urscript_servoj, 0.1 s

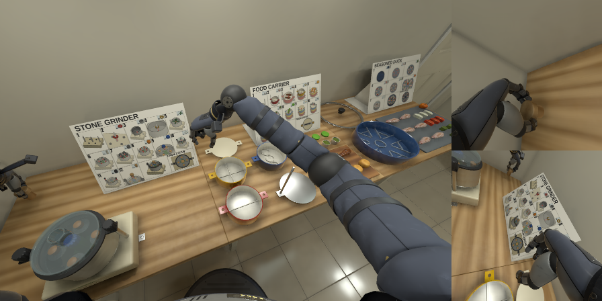R joints 63 8 -57 78 67 -74 -18, 561 83 217, 0 0 -100, 27 96 0, 27, tips 14 18 124, 15 75 126, 6 44 74, -10 40 66, -22 40 60. L joints 35 81 -58 64 55 -43 50, 429 761 96, -13 12 -98, -64 -77 -1, 35, tips 15 -20 124, 24 -71 125, 6 -71 126, -10 -43 56, -22 -42 51. Torso joints 761. Base. Head 0 49. Camera 128 1 670, 66 0 -75, 0 -100 0
servoj([1.0951, 0.1454, -0.9889, 1.3631, 1.1746, -1.2984, -0.3198]) # right
rq_move(184) # right
set_thumb([0.014, 0.018, 0.124]) # right
set_index([0.015, 0.075, 0.126]) # right
set_middle([0.006, 0.044, 0.074]) # right
set_ring([-0.010, 0.040, 0.066]) # right
set_little([-0.022, 0.040, 0.060]) # right
servoj([0.6095, 1.4167, -1.0084, 1.1116, 0.9620, -0.7556, 0.8646]) # left
rq_move(161) # left
set_thumb([0.015, -0.020, 0.124]) # left
set_index([0.024, -0.071, 0.125]) # left
set_middle([0.006, -0.071, 0.126]) # left
set_ring([-0.010, -0.043, 0.056]) # left
set_little([-0.022, -0.042, 0.051]) # left
set_torso([0.761])
set_base([0.000, 0.000, 0.0000])
set_head([0.0012, 0.8495])

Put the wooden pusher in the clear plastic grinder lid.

servoj([1.0950, 0.1458, -0.9890, 1.3644, 1.1738, -1.2982, -0.3191]) # right
rq_move(183) # right
set_thumb([0.014, 0.017, 0.124]) # right
set_ring([-0.010, 0.040, 0.065]) # right
set_little([-0.022, 0.040, 0.059]) # right
servoj([0.5673, 1.5069, -1.0206, 1.2826, 0.9337, -0.7821, 0.9950]) # left
rq_move(200) # left
set_thumb([0.016, -0.036, 0.121]) # left
set_index([0.023, -0.064, 0.124]) # left
set_middle([0.006, -0.063, 0.123]) # left
set_little([-0.021, -0.041, 0.052]) # left
set_head([-0.0011, 0.8484])
